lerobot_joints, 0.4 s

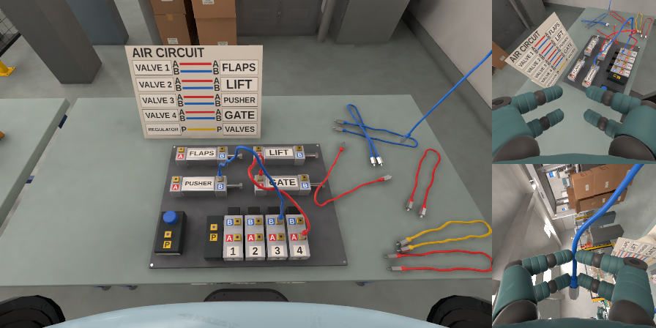R joints 56 102 -49 99 -2 33 -66, 537 -418 1355, 84 54 0, -11 17 -98, 1, tips 19 -8 110, 19 9 109, -19 11 109, -19 -11 108. L joints 59 120 -51 114 149 -67 20, 382 381 1241, 45 -60 -66, -86 -50 -13, 26, tips 19 21 109, 19 -21 109, -19 -21 109, -19 21 109. Torso joints 792. Base. Head 0 57. Camera 122 0 1479, 54 0 -84, 0 -100 0
{"right_j1.pos": 56.0, "right_j2.pos": 102.4, "right_j3.pos": -48.8, "right_j4.pos": 99.3, "right_j5.pos": -2.1, "right_j6.pos": 33.4, "right_j7.pos": -65.9, "right_grip.pos": 1, "right_thumb_x.pos": 18.6, "right_thumb_y.pos": -8.2, "right_thumb_z.pos": 109.7, "right_index_x.pos": 18.6, "right_index_y.pos": 9.0, "right_index_z.pos": 108.9, "right_middle_x.pos": -18.6, "right_middle_y.pos": 10.6, "right_middle_z.pos": 109.0, "right_ring_x.pos": -18.6, "right_ring_y.pos": -10.6, "right_ring_z.pos": 108.5, "left_j1.pos": 59.5, "left_j2.pos": 119.7, "left_j3.pos": -51.2, "left_j4.pos": 113.8, "left_j5.pos": 148.8, "left_j6.pos": -66.6, "left_j7.pos": 19.6, "left_grip.pos": 23, "left_thumb_x.pos": 18.6, "left_thumb_y.pos": 21.0, "left_thumb_z.pos": 109.2, "left_index_x.pos": 18.6, "left_index_y.pos": -21.2, "left_index_z.pos": 109.2, "left_middle_x.pos": -18.6, "left_middle_y.pos": -21.2, "left_middle_z.pos": 109.0, "left_ring_x.pos": -18.6, "left_ring_y.pos": 21.2, "left_ring_z.pos": 109.1, "t1.pos": 792.0, "forward.pos": 0.0, "left.pos": 0.0, "turn_left.pos": 0.0, "pan.pos": 0.0, "tilt.pos": 57.1}

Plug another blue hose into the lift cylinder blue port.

{"right_j1.pos": 56.6, "right_j2.pos": 104.0, "right_j3.pos": -49.5, "right_j4.pos": 100.5, "right_j5.pos": -1.7, "right_j6.pos": 34.4, "right_j7.pos": -67.0, "right_grip.pos": 0, "right_thumb_x.pos": 18.6, "right_thumb_y.pos": 2.4, "right_thumb_z.pos": 101.2, "right_index_x.pos": 18.6, "right_index_y.pos": -5.9, "right_index_z.pos": 97.0, "right_middle_x.pos": -18.6, "right_middle_y.pos": -3.8, "right_middle_z.pos": 98.1, "right_ring_x.pos": -18.6, "right_ring_y.pos": 3.4, "right_ring_z.pos": 97.7, "left_j1.pos": 59.5, "left_j2.pos": 119.7, "left_j3.pos": -51.2, "left_j4.pos": 113.8, "left_j5.pos": 148.8, "left_j6.pos": -66.6, "left_j7.pos": 19.5, "left_grip.pos": 23, "left_thumb_x.pos": 18.6, "left_thumb_y.pos": 21.0, "left_thumb_z.pos": 109.1, "left_index_x.pos": 18.6, "left_index_y.pos": -21.7, "left_index_z.pos": 109.2, "left_middle_x.pos": -18.6, "left_middle_y.pos": -21.5, "left_middle_z.pos": 108.9, "left_ring_x.pos": -18.6, "left_ring_y.pos": 21.6, "left_ring_z.pos": 108.9, "t1.pos": 792.0, "forward.pos": 0.0, "left.pos": 0.0, "turn_left.pos": 0.0, "pan.pos": -0.1, "tilt.pos": 57.0}
